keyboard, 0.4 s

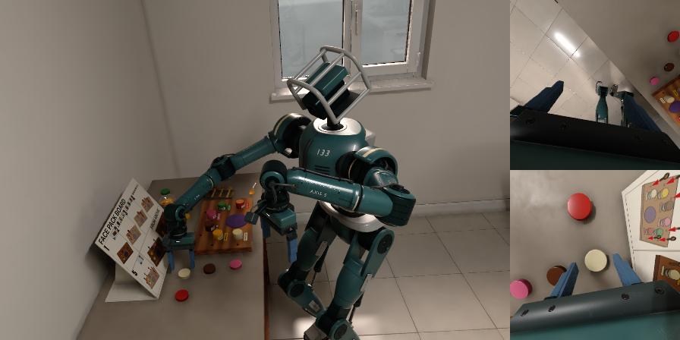R -354 971 1104, 0 97 -24, -100 0 0, 64. L 4 666 812, 0 100 0, -52 0 86, 110. Base. Camera 1017, -4 47 88, 100 9 0

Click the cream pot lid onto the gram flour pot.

R> f3
